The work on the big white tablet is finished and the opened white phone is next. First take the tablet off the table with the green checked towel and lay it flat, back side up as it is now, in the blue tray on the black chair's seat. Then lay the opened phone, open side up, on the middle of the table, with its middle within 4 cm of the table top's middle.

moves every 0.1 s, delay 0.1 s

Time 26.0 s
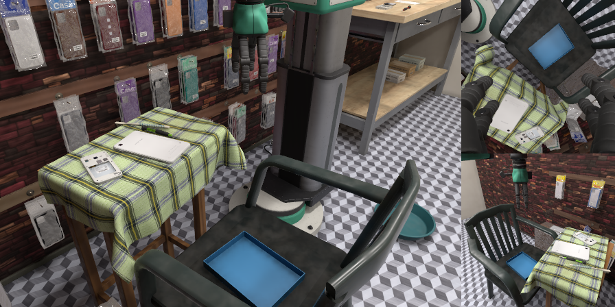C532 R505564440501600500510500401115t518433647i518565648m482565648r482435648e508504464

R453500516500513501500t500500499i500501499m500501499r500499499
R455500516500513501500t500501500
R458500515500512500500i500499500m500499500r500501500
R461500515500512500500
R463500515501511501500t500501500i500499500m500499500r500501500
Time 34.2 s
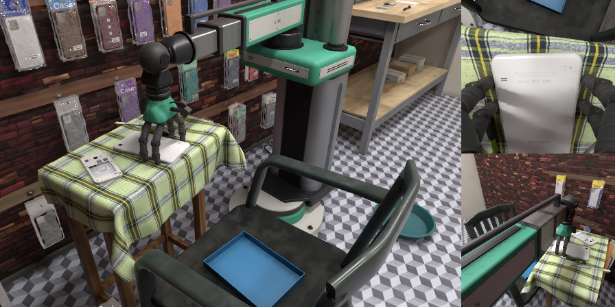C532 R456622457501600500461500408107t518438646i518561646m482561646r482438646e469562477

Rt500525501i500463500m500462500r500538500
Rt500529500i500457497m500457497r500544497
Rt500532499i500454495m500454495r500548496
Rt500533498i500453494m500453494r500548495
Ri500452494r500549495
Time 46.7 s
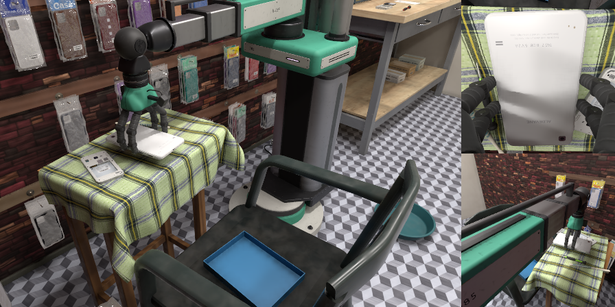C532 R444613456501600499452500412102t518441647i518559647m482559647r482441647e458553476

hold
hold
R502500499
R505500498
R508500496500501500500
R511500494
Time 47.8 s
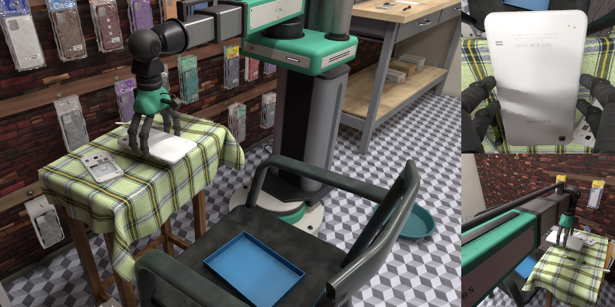C532 R454613450501600500449500414102t518441647i518559647m482559647r482441647e465553471

R527500487500503500500
R528500485500503500500
R529500483500503499500
R531500483499503499500
R531500483499504500500
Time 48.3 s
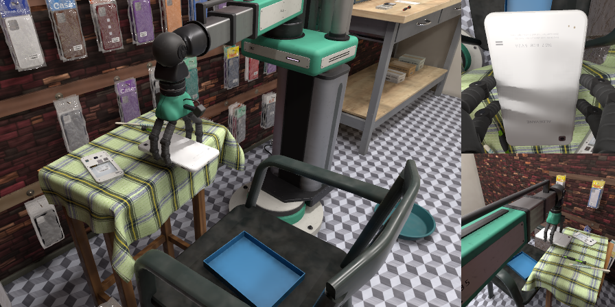C532 R471613441501600499444500417102t518441647i518559647m482559647r482441647e481553463

R532500484500504500500
R532500484500503500500
R532500484500503500500
R532500483500504499500
R531500483500504499500
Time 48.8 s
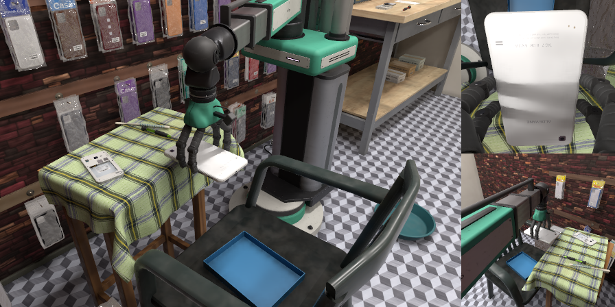C532 R489613431501600499438500422102t518441647i518559647m482559647r482441647e496553455

R530500485500503500500
R529500485500502500500
R527500485500503500500
R525500486500503499500
R524500488499502499500
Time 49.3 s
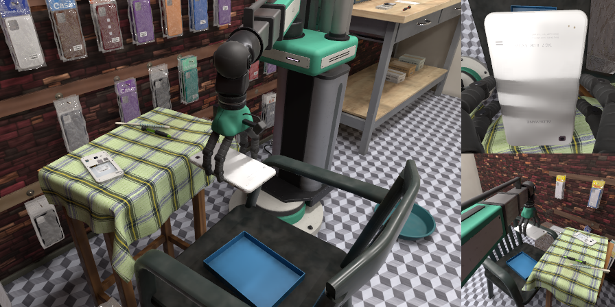C532 R504613423501600500433500426102t518441647i518559647m482559647r482441647e509553448

R520500489499502500500
R518500490500502500500
R514500491
R512500493500501500500
R509500495
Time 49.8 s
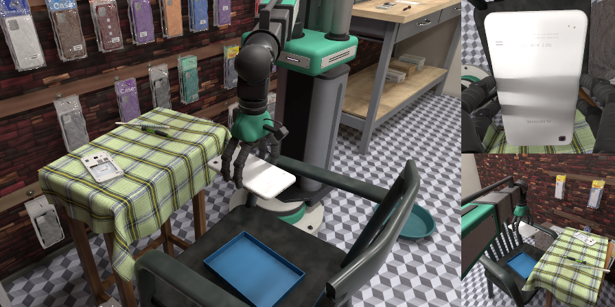C532 R513613418501600499431500428102t518441647i518559647m482559647r482441647e517553443

R505500498500501500500
R502500499
hold
hold
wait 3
R500502501e500503500
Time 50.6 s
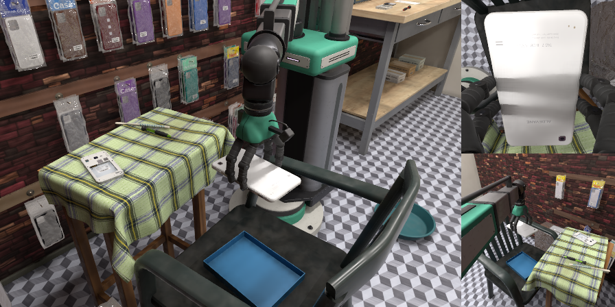C532 R515613417501600499430500428102t518441647i518559647m482559647r482441647e518553442

R500506501e500507500
R500511500e500511500
R500514500e500515499
R500518500e500518500
R500522500e500520500
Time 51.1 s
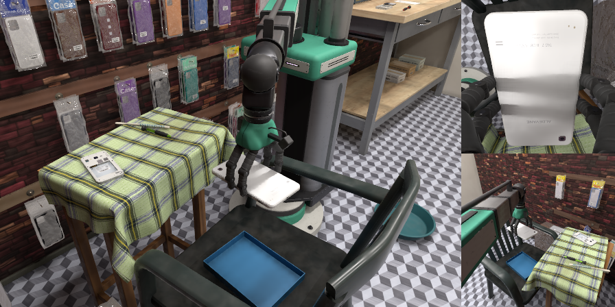C532 R515620417501600499430500428102t518441647i518559647m482559647r482441647e518559442

R500526500e500522499
R500527500e500522500
R500527500e500522500
R500527500e500522500
R500527500e500522500
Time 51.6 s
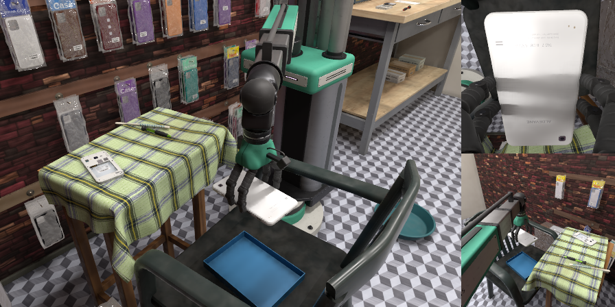C532 R515631417501600499430500428102t518441647i518559647m482559647r482441647e518570442

R500528500e500522500
R500527500e500522500
R500527500e500522500
R500527500e500522500
R500528500e500522500
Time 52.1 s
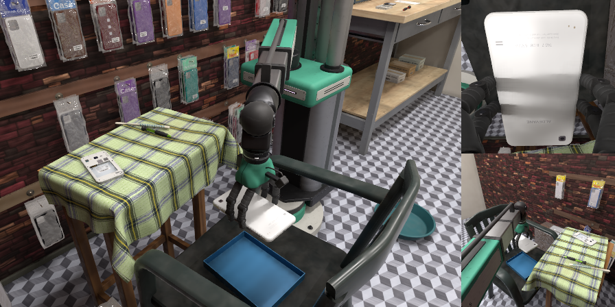C532 R515645417501600499430500428102t518441647i518559647m482559647r482441647e518585442

R500528500e500522500
R500528500e500522500
R500528500e500522500
R500527500e500522500
R500527500e500522500
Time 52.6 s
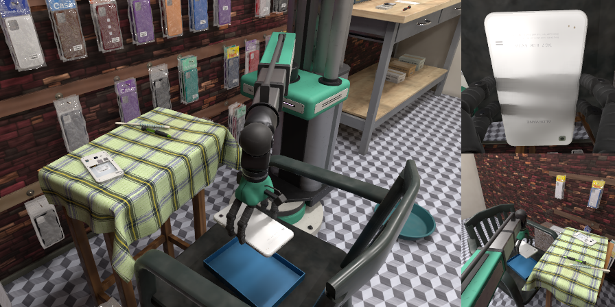C532 R515657417501600499430500428102t518441647i518559647m482559647r482441647e518597442

R500527500e500522500
R500527500e500522500
R500528500e500522500
R500528501e500522500
R500527501e500522500
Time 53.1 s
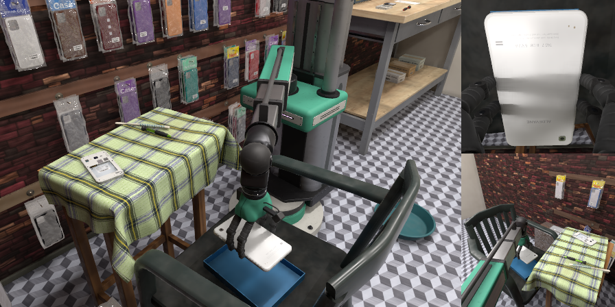C532 R515670417501600499430500428102t518441647i518559647m482559647r482441647e518610442

R500527500e500522500
R500527500e500522499
R500526500e500522500
R500524500e500522500
R500521500e500522500
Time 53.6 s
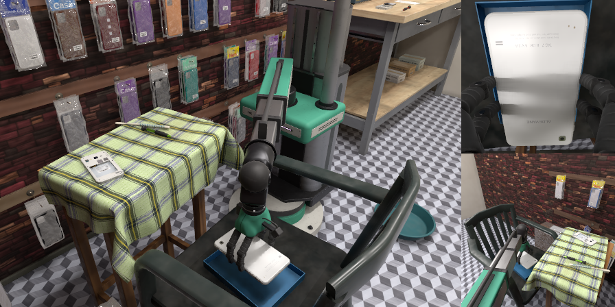C532 R515681417501600499430500428102t518441647i518559647m482559647r482441647e518620442

R500515500e500516500
R500509500e500510500
R500504500e500505500
hold
hold
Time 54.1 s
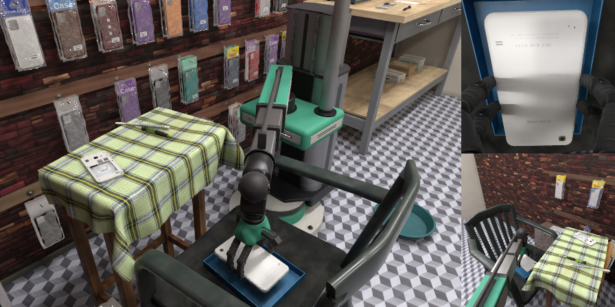C532 R515687417501600499430500428102t518441647i518559647m482559647r482441647e518627442

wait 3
R500501500
hold
R500502500
R500503500
R500503500
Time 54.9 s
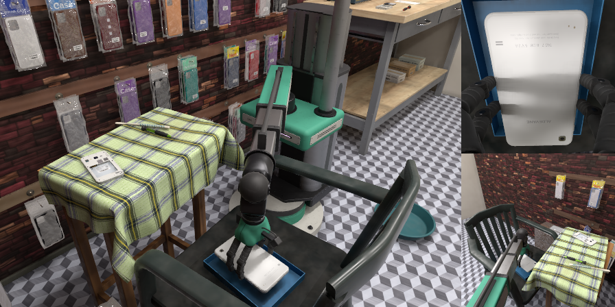C532 R515688417501600499430500428102t518441647i518559647m482559647r482441647e518628442

R500503500
R500504500
R500504500
R500504500e500505500
R500505500e500506500
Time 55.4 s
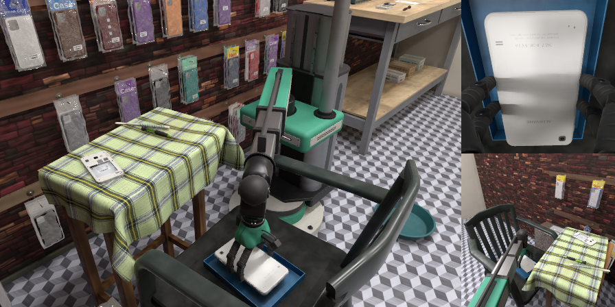C532 R515690417501600499430500428102t518441647i518559647m482559647r482441647e518629442

R500505500e500506500
R500505500e500506500
R500505500e500506500
R500505500e500506500
R500504500e500505500
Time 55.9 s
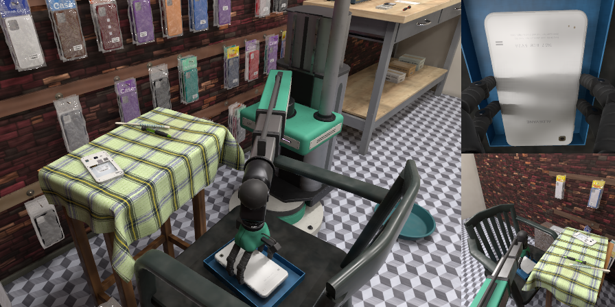C532 R515693417501600499430500428102t518441647i518559647m482559647r482441647e518633442

R500504500e500505500
R500505500e500506500
R500505500e500506500
R501504501e500505500
R501503501e500504500
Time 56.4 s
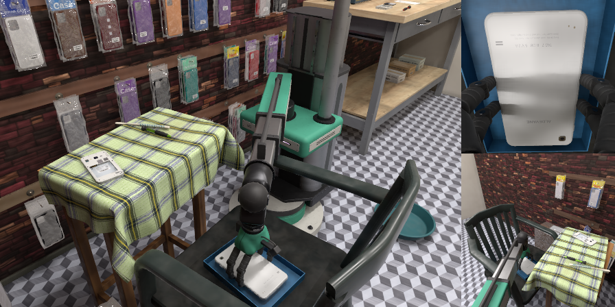C532 R515696417501600499430500428102t518441647i518559647m482559647r482441647e518635442

R500503500e500504500
R500503500e499504499
R500503500e500504500
R500502500e500503500
R500502500e500503500
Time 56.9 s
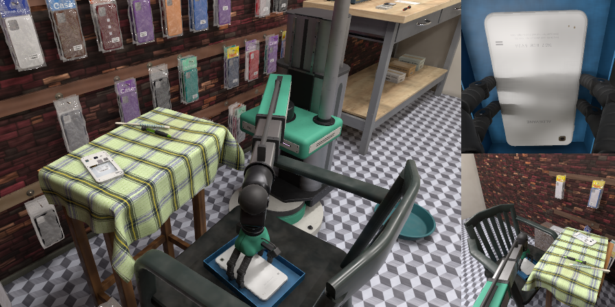C532 R515697417501600499430500428102t518441647i518559647m482559647r482441647e518637442

Re500502500
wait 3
Rt500514501i500480501m500479501r500520501
Rt500511500i500483501m500483501r500517501
R500501500t500506500i500491501m500490501r500509501
Rt500501500i500499500m500499500r500501500
Rt500499500i500501500m500501500r500499500
Rt500498500i500502500m500502500r500498500
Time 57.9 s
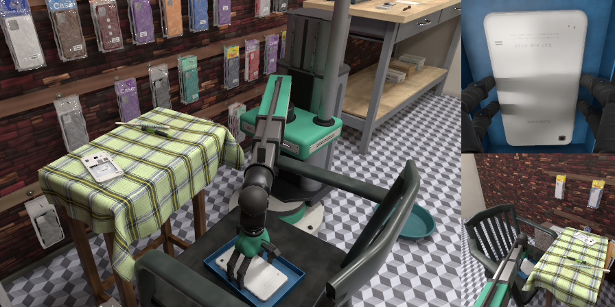C532 R515698417501600499430500428105t518439646i518560647m482560646r482439646e518638442

hold
hold
Rt500499500i500501500m500502500r500499500
hold
Ri500501500
Ri500501500
Rt500498500i500503500m500502500r500498500
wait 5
R500499500
R500497500
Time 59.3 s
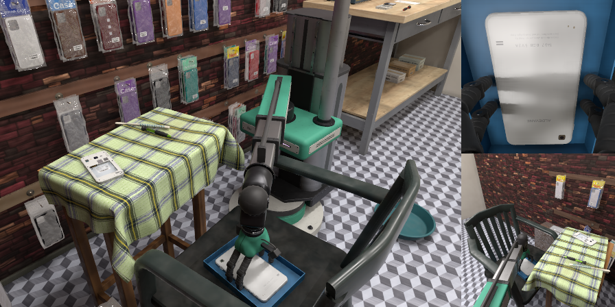C532 R515698417501600499430500428114t518435646i518565647m482565646r482435646e518637442

R500493500e500493500
R500490500e500490500
R500486500e500486500
R500483500e500483500
R500479500e500480500
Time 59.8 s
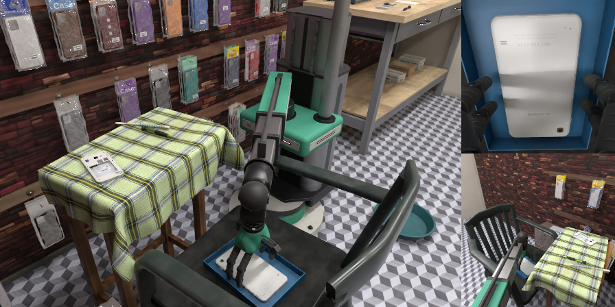C532 R515692417501600499430500428114t518435646i518565647m482565646r482435646e518631442

R500476500e499479500
R500473500e499478500
R500472500e500478500
R500472500e500478500
R500472500e500478500
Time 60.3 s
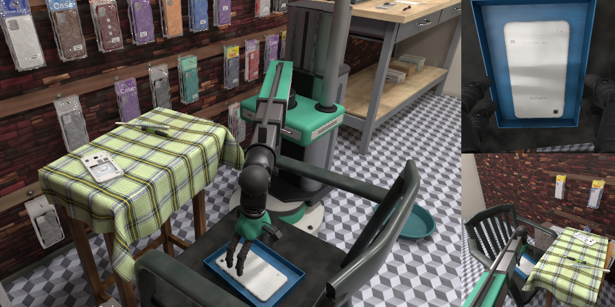C532 R515680417501600499430500428114t518435646i518565647m482565646r482435646e518619442

R500471500e500478500
R500471500e500478500
R500472500e500478500
R500472500e500478500
R500472500e500478500
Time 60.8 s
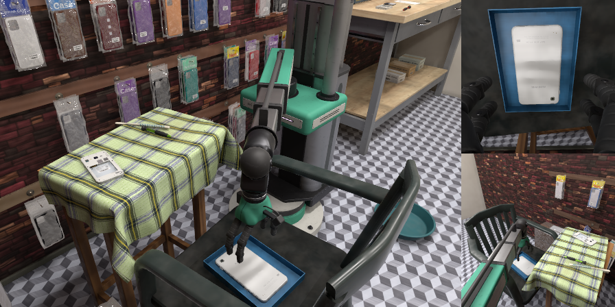C532 R515668417501600499430500428114t518435646i518565647m482565646r482435646e518606442

R500472500e500478500
R500472500e500478500
R500471500e500478500
R500471500e500478500
R500471500e500478500
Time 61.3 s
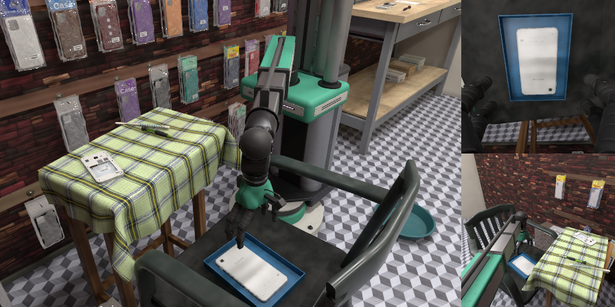C532 R515655417501600499430500428114t518435646i518565647m482565646r482435646e518594442

R500471500e500478500
R500471500e500478500
R500471500e500478500
R500471500e500478500
R500471500e500478500
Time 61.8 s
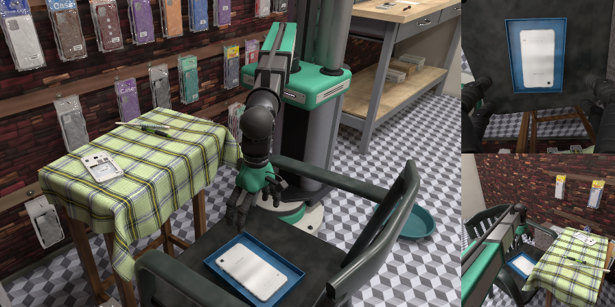C532 R515643417501600499430500428114t518435646i518565647m482565646r482435646e518581442

R500472500e500478500
R500471500e500478500
R500472500e500478500
R500472500e500478500
R500471500e500478500
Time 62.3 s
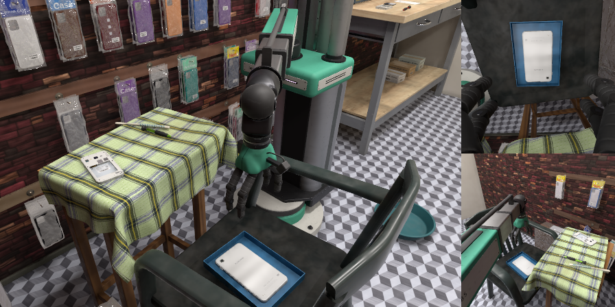C532 R515630417501600499430500428114t518435646i518565647m482565646r482435646e518569442

R500471500e500478500
R500472500e500478500
R500472500e500478500
R500473500e500478500
R500475500e500478499
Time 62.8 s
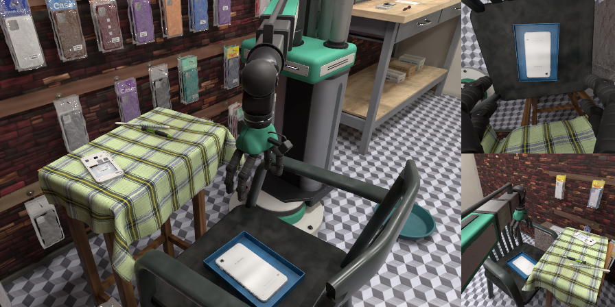C532 R515618417501600499430500428114t518435646i518565647m482565646r482435646e518556442

R500478500e500478499
R500483500e500483499
R500490500e500490499
R500495499e500495499
hold
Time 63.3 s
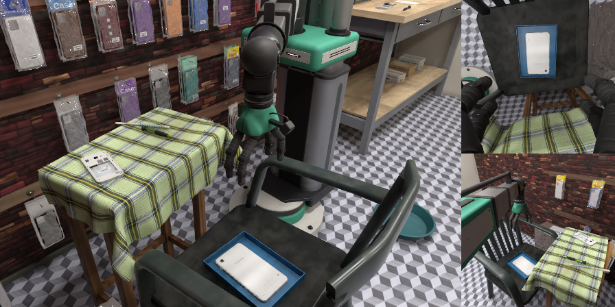C532 R515609417501600499430500428114t518435646i518565647m482565646r482435646e518548442

R500499500
hold
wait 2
R497500500i500499500
R493500501t500501500i500498500m500499500r500501500
R488500503
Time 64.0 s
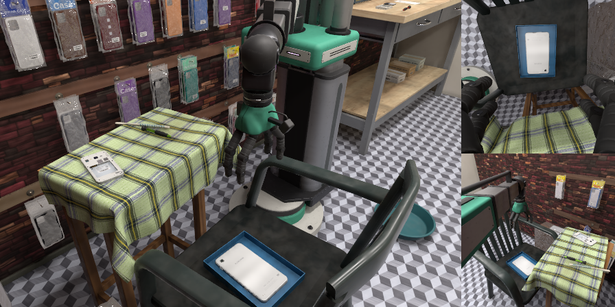C532 R514608417501600499430500428114t518435646i518565647m482565646r482435646e518548442

R482500505500501500500t500502500
R475500506t500505501i500494501m500493501r500507501
R470500506500501500500t500503500i500497500m500496500r500503500
R465500507500502500500t500502501i500495501m500495501r500505501
R461500508t500507501i500489501m500489501r500511501
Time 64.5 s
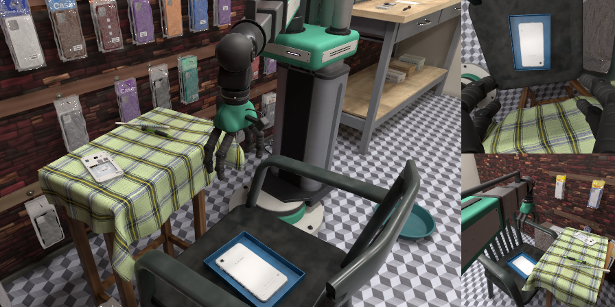C532 R499608420501600499429500430104t518439647i518560647m482560647r482440647e505548445

R458500508500502500500t500500501i500499500m500499500r500501500
R456500509t500503500i500494500m500494500r500506500
R453500509500502501500t500500499i500502499m500502499r500498499
R451500509500502501500i500498500m500497500r500503500
R461500507t500507500i500490500m500489500r500511500
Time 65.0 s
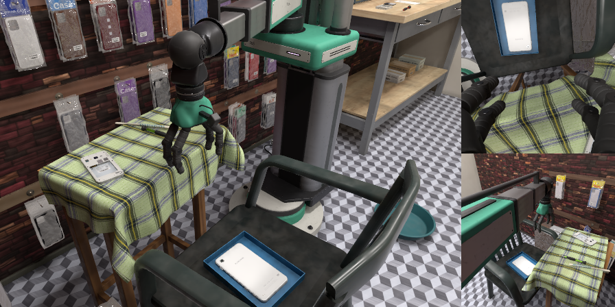C532 R474608425501600499426500432095t518443647i518554647m482554647r482446647e483548449

R482500504t500503500i500498500m500498500r500503500
R497500501i500503499m500503499r500497499
Ri500506499
Rr500496500
Rr500498500
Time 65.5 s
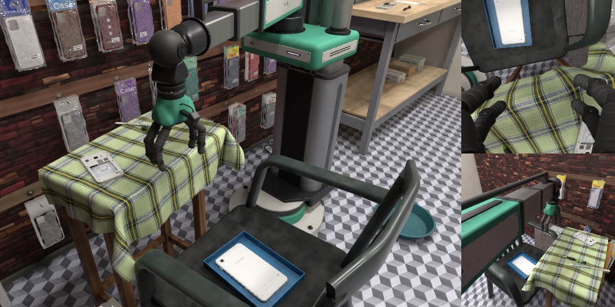C532 R469608426501600499426500432092t518446647i518554647m482553646r482447646e479548449

R499500500500501500500t500501500i500499500m500499500r500501500
R495500500m500499500r500501500
R489500501t500501500
R480500503500501500500t500505500i500494501m500493501r500506501
R471500505t500503500i500497500m500497500r500503500
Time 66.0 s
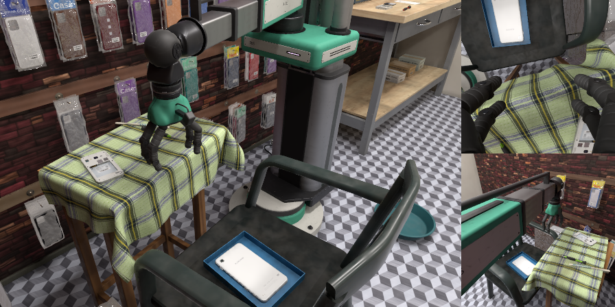C532 R464608427501600499425500433088t518448647i518552647m482552646r482448647e475548450

R464500506500501500500t500503500i500494500m500493500r500506500
R459500506500502500500i500499500m500499500r500501500
R455500507500502500500i500496500m500495500r500504500
R453500508500502500500t500506500i500489500m500489500r500511500
R454500509501502500500t500501500i500498500m500498500r500502500
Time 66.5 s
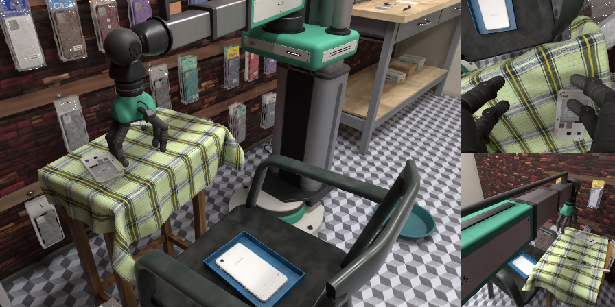C532 R444608430501600499424500435079t518451647i518547647m482546647r482453647e459548451

R459500508501502501500t500506500i500493500m500494500r500507500
R476500505t500500499i500504500m500505500r500496500
R493500502
Rt500498500
hold
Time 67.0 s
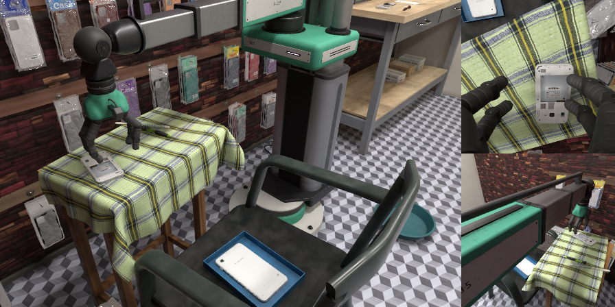C532 R430608433501600500422500437075t518454646i518545647m482545647r482455647e444548453

hold
hold
R496500500
R493500501
R488500503500501500500
R485500504
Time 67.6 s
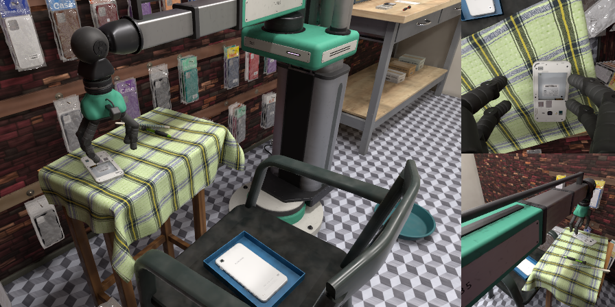C532 R427608433501600500422500438075t518454647i518546647m482545647r482455647e441548454

R483500504
R483500503
R486500503500501500500
R491500502
R496500501
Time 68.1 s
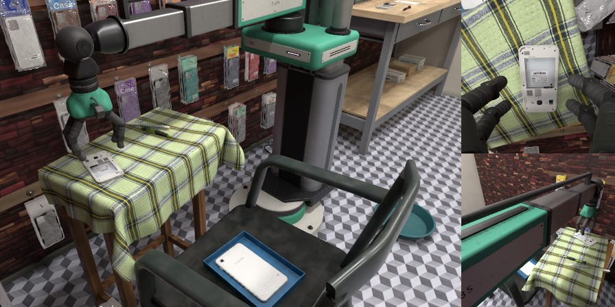C532 R420608435501600499421500439075t518454647i518546647m482545647r482455647e434548455

hold
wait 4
R500501500
hold
R500502500
R500502500
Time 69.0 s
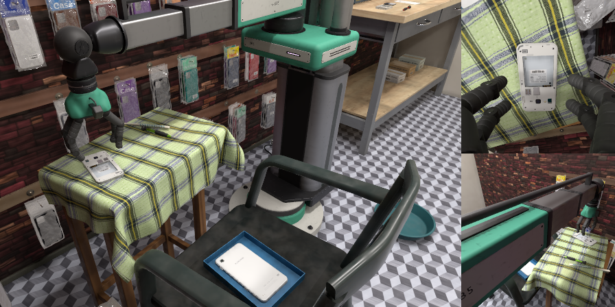C532 R419609435501600500421500439075t518454647i518546647m482545647r482455647e434549455

R500503500
R500503500
R500503500
R500503500
R500504500
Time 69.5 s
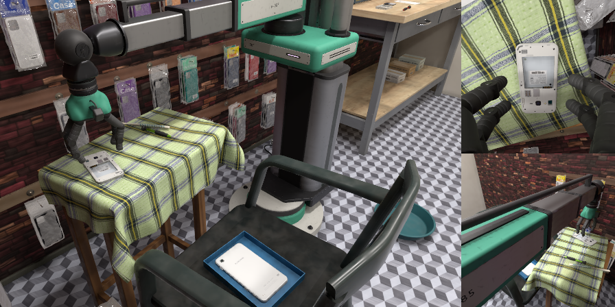C532 R419610435501600500421500439075t518454647i518546647m482545647r482455647e434550455

R500504500
R500504500
R500504500
R500505500
R500505500
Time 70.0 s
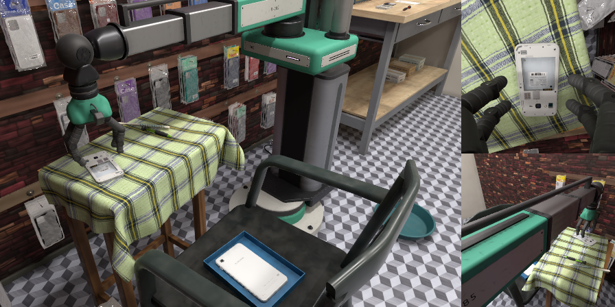C532 R419613435501600500421500439075t518454647i518546647m482545647r482455647e434553455

R500505500
R500505500
R500505500
R500505500
R500505500
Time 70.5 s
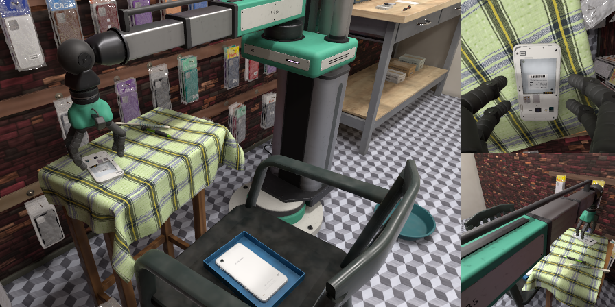C532 R419616435501600500421500439075t518454647i518546647m482545647r482455647e434555455

R500505500
R500505500
R500506500
R500506500
R500505500
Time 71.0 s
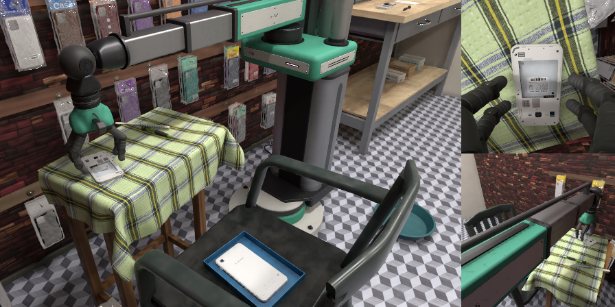C532 R419618435501600500421500439075t518454647i518546647m482545647r482455647e434558455

R500504500
R500504500
R500504500
R500504500
R500504500
